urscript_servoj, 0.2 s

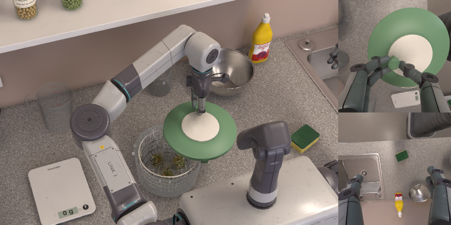R joints 22 127 -2 92 -53 104 91, 373 -489 412, 0 0 -100, 0 100 0, 126, tips 0 -75 146, 12 74 147, -12 74 147. L joints 108 14 -85 80 -78 99 -128, 475 -51 244, -2 -2 -100, -96 27 2, 13, tips 0 15 145, 12 -17 147, -12 -13 146. Torso joints 280. Camera -524 485 1531, 60 -26 -76, -36 -93 3
servoj([0.3804, 2.2148, -0.0271, 1.6052, -0.9230, 1.8159, 1.5841]) # right
rq_move(0) # right
set_thumb([0.000, -0.075, 0.146]) # right
set_index([0.012, 0.074, 0.147]) # right
set_middle([-0.012, 0.074, 0.147]) # right
servoj([1.8781, 0.2359, -1.4845, 1.3958, -1.3600, 1.7307, -2.2293]) # left
rq_move(228) # left
set_thumb([0.000, 0.015, 0.145]) # left
set_index([0.012, -0.017, 0.147]) # left
set_middle([-0.012, -0.013, 0.146]) # left
set_torso([0.280])

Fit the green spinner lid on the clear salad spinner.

servoj([1.8557, 0.3671, -1.4736, 1.5066, -1.3602, 1.7525, -2.3313]) # left
rq_move(255) # left
set_thumb([0.000, -0.011, 0.131]) # left
set_index([0.012, 0.005, 0.138]) # left
set_middle([-0.012, 0.004, 0.138]) # left
